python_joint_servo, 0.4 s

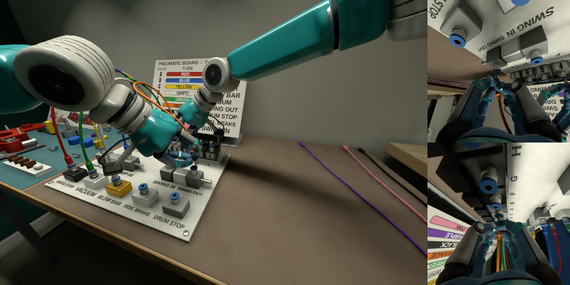R joints 90 14 -96 56 110 -30 -56, 587 105 84, 29 58 -76, -39 80 46, 4, tips 0 -4 121, 6 0 123, 0 13 121, -13 0 121. L joints 55 45 -62 120 49 -60 -13, 439 55 87, 38 -51 -77, 24 86 -45, 1, tips 0 -1 119, 8 0 123, 0 -15 122, -12 0 121. Torso joints 485. Base. Head 0 25. Camera 168 0 249, 91 0 -42, 0 -100 0
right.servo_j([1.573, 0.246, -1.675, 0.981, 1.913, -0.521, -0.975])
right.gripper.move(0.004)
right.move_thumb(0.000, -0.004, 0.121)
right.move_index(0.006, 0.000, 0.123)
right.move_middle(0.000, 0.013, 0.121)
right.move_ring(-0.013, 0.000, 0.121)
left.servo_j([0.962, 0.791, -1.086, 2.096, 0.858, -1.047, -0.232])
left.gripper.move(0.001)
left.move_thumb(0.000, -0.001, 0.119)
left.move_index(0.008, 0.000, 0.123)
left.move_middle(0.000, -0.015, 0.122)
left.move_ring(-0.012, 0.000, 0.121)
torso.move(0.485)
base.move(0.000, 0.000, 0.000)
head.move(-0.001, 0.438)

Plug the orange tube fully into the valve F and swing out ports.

right.servo_j([1.573, 0.243, -1.679, 0.978, 1.911, -0.526, -0.975])
right.gripper.move(0.000)
right.move_thumb(0.000, 0.008, 0.113)
right.move_index(-0.015, 0.000, 0.108)
right.move_middle(0.000, -0.005, 0.110)
right.move_ring(0.005, 0.000, 0.110)
left.servo_j([0.968, 0.792, -1.083, 2.099, 0.865, -1.052, -0.231])
left.gripper.move(0.000)
left.move_thumb(0.000, -0.002, 0.118)
left.move_index(-0.006, 0.000, 0.115)
left.move_middle(0.000, -0.005, 0.117)
left.move_ring(-0.004, 0.000, 0.117)
